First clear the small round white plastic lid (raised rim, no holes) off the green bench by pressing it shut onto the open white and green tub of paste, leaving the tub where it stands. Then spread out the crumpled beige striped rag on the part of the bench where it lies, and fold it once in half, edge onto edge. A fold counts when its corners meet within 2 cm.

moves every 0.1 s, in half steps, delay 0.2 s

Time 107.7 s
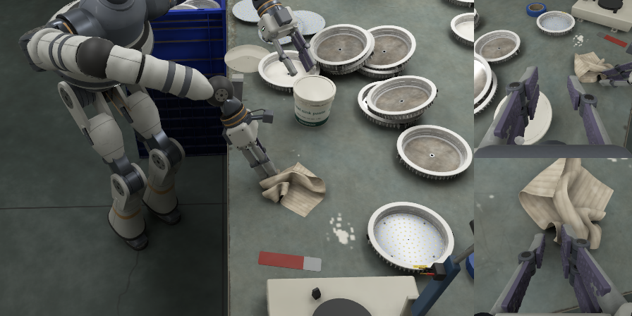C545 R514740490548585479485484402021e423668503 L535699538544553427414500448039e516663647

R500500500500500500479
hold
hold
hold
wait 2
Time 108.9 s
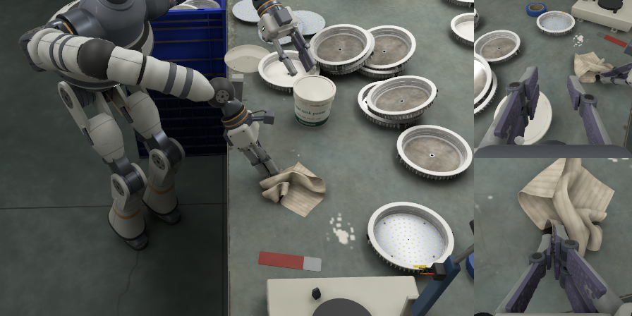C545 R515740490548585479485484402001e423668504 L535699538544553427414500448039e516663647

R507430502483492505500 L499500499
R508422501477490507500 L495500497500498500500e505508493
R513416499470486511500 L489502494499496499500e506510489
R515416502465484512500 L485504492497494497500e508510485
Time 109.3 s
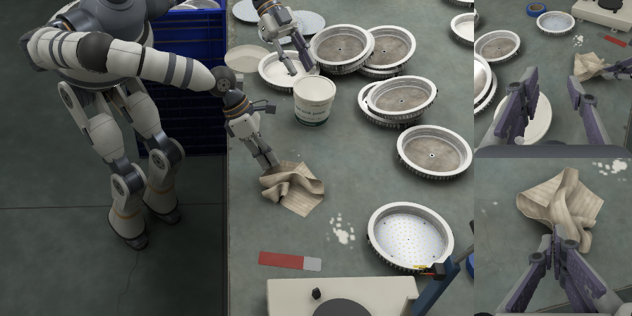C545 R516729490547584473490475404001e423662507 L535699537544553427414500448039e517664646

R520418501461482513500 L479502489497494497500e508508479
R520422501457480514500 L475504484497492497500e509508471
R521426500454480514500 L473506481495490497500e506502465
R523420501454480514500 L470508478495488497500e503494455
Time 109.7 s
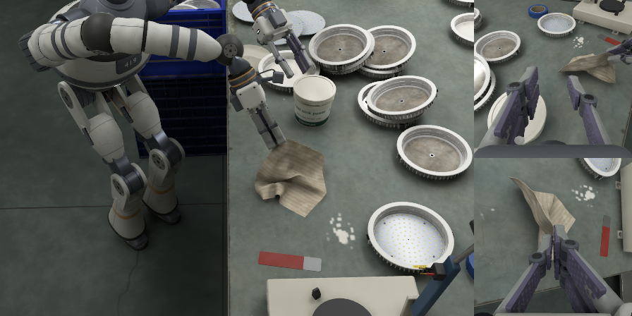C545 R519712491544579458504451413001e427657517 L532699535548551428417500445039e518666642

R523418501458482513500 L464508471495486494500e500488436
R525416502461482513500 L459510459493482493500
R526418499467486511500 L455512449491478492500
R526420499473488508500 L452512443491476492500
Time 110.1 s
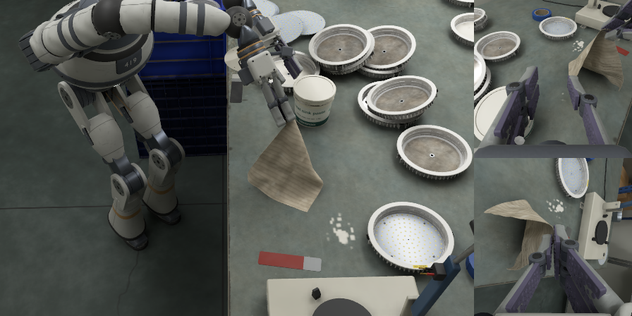C545 R523695491544568441521428434001e431655527 L525701530556546432422501437039e518664628

R521432497480490504500 L455510446492480494500
R517446498484492503500 L463508455492484494500e463490410
R511470501490496501500 L479506476496490496500e472490447
R506488500 L492502491499496499500
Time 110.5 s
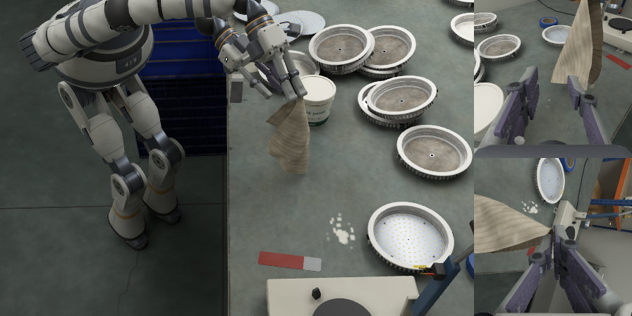C545 R528680491545559433531420449001e436658534 L515703519569539439433500425039e512661606

hold
hold
hold
hold
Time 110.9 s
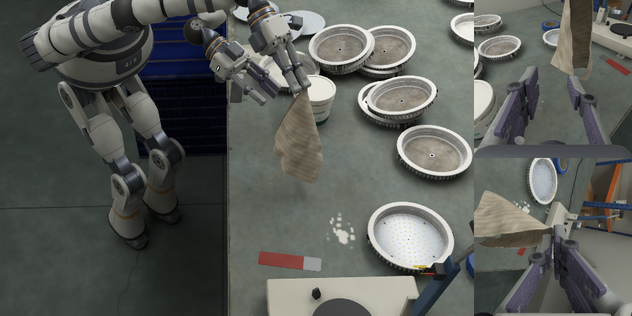C545 R529677491546557432532418452001e437659535 L514703517571538441436500423039e510660603

hold
hold
hold
hold
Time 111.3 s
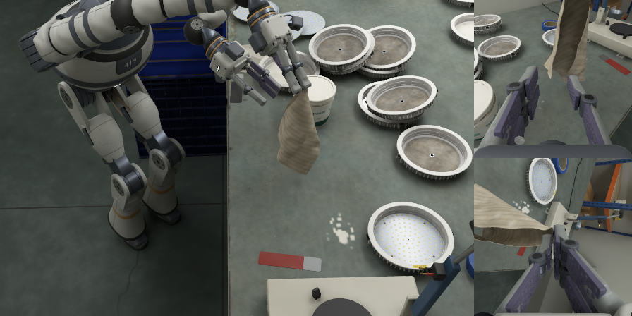C545 R529677491546557432532418452001e437659535 L514703517571538440436500423039e510660603

hold
hold
hold
hold
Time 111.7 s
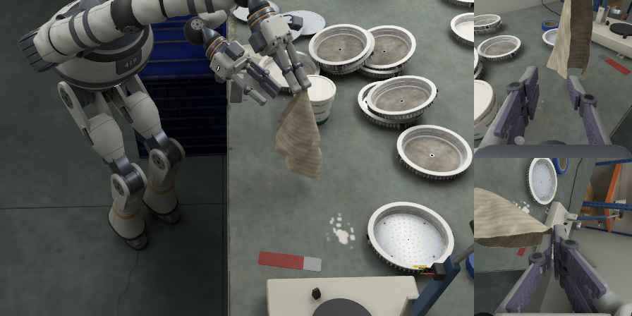C545 R529677491546557432532418452001e437659535 L514703517571538440436500423039e510660603

hold
hold
hold
hold
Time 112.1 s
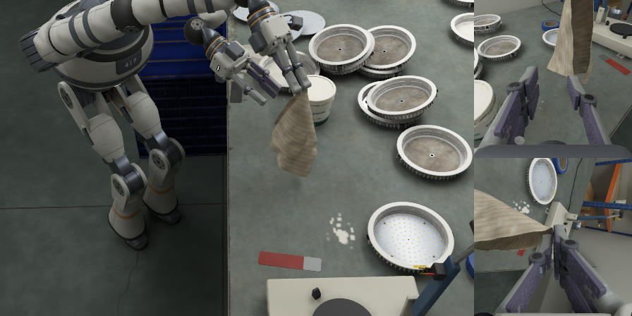C545 R529677491546557432532418452001e437659535 L514703517571538440436500423039e510660603

hold
hold
hold
hold
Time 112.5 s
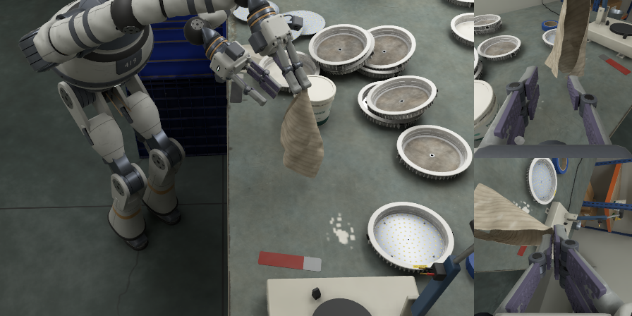C545 R529677491546557432532418452001e437659535 L514703517571538440436500423039e510660603

hold
hold
hold
hold
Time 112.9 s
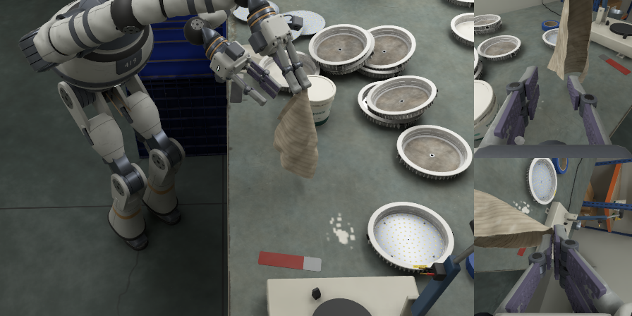C545 R529677491546557432532418452001e437659535 L514703517571538440436500423039e510660603

hold
hold
hold
hold
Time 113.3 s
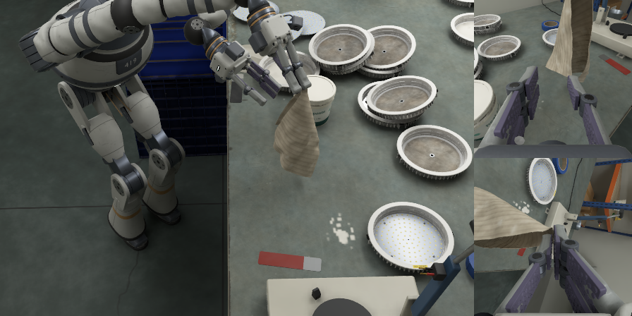C545 R529677491546557432532418452001e437659535 L514703517571538440436500423039e510660603

hold
hold
hold
hold
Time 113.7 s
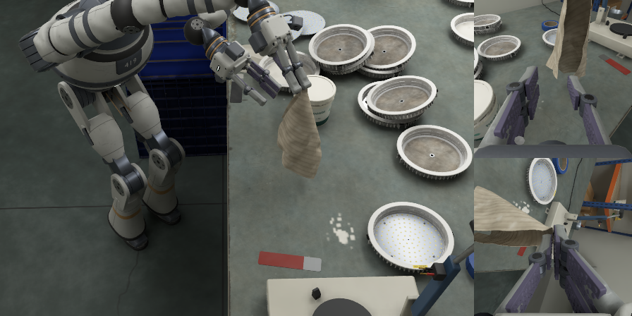C545 R529677491546557432532418452001e437659535 L514703517571538440436500423039e510660603

hold
hold
hold
hold
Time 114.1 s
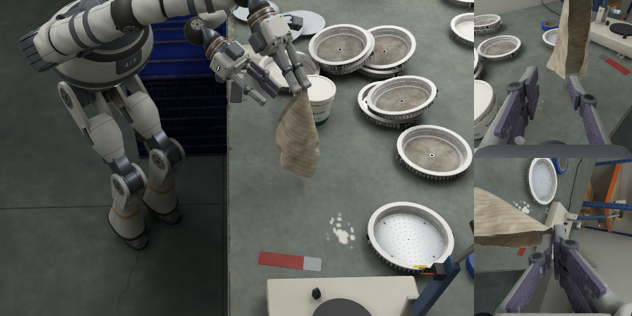C545 R529677491546557432532418452001e437659535 L514703517571538440436500423039e510660603

hold
hold
hold
hold
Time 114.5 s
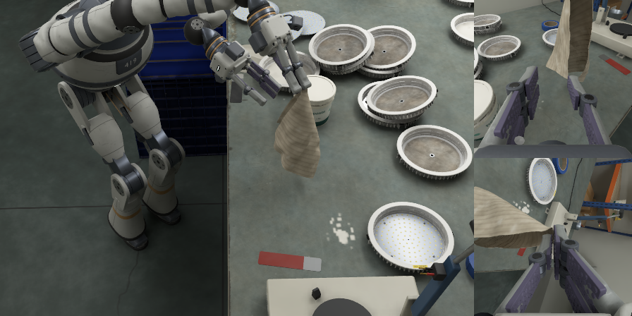C545 R529677491546557432532418452001e437659535 L514703517571538440436500423039e510660603

hold
hold
hold
hold
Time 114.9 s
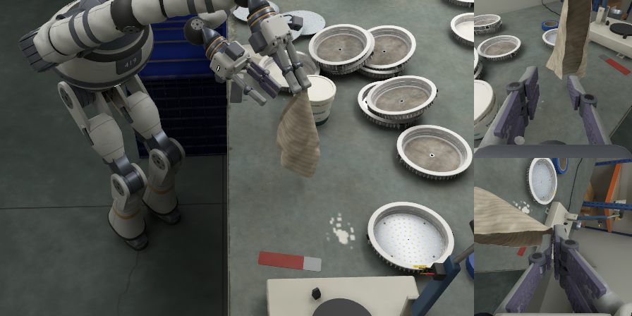C545 R529677491546557432532418452001e437659535 L514703517571538440436500423039e510660603

hold
hold
hold
hold
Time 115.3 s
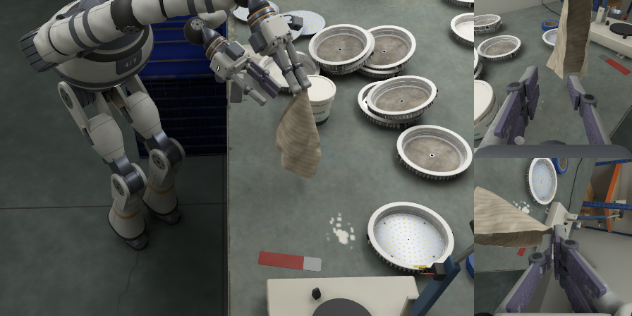C545 R529677491546557432532418452001e437659535 L514703517571538440436500423039e510660603

hold
hold
hold
hold
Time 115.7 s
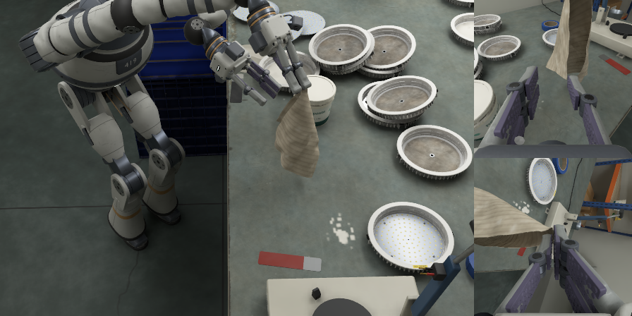C545 R529677491546557432532418452001e437659535 L514703517571538440436500423039e510660603

hold
hold
hold
hold
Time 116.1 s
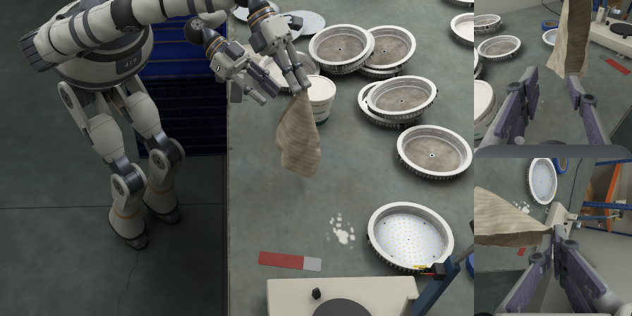C545 R529677491546557432532418452001e437659535 L514703517571538440436500423039e510660603

hold
L502506490500490500500
L503512479500480500496
L503520468500472500500
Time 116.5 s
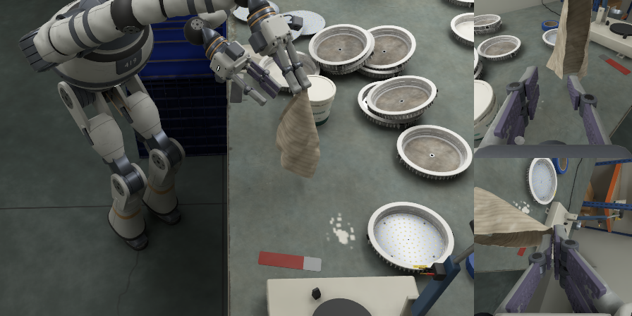C545 R529677491546557432532418452001e437659535 L514703517571538441436500423039e510661601

L504522465499470499495
L508522466499474499500
L517520471500482500500
L527518476
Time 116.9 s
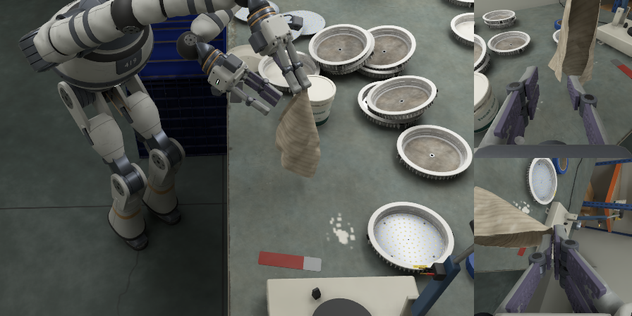C545 R529677491546557432532418452001e437659535 L515708510582537456453500412039e502664587

L532516482500498500500
L531512486
L525510489
L513506494
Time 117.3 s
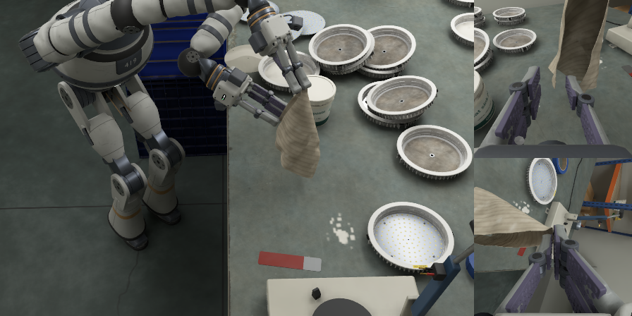C545 R529677491546557432532418452001e437659535 L520711506585537462459500409034e501668584

L506502498
hold
L500500500500500500466
hold
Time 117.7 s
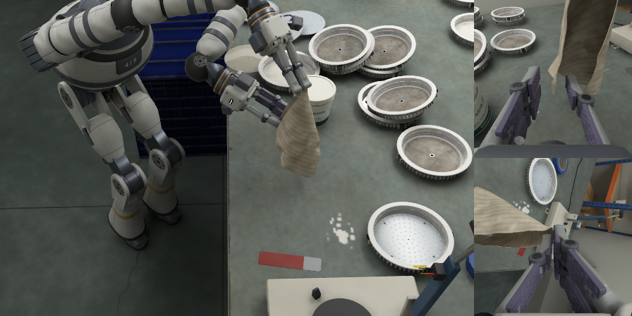C545 R529677491546557432532418452001e437659535 L523712504584537461458500409034e501668584

hold
hold
hold
hold
